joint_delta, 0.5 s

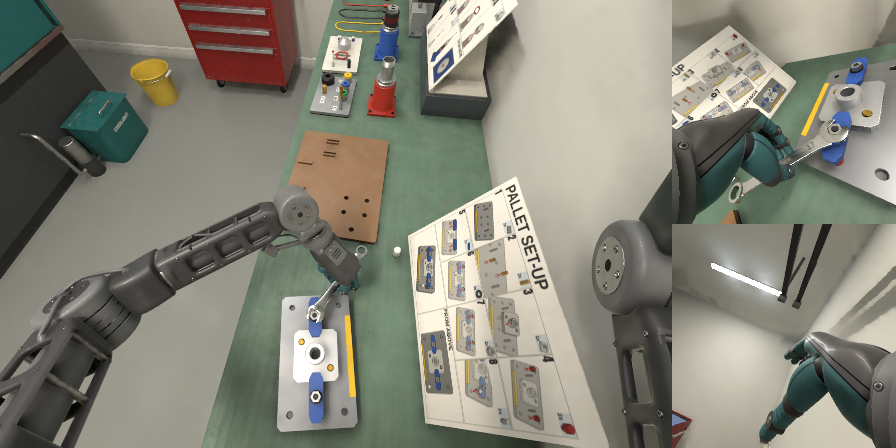R joints 86 12 -16 97 16 -72 24, 605 -151 1692, 90 23 -37, 38 -1 92, 96, tips 15 -12 123, 21 106 124, 4 106 125, -13 107 122. L joints 52 30 -66 94 92 -79 -66, 433 26 969, -1 -1 -100, 49 87 -2, 12, tips 15 -32 124, 24 -59 125, 6 -59 125, -10 -43 56. Torso joints 450. Base. Head 6 60. Camera 226 7 1598, 49 5 -87, 11 -99 0

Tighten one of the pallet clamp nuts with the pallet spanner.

R500500500501500500500500i500500500r500500500 L521447478460521430398488t504476491i498512495m500510496r500500500 B500500500
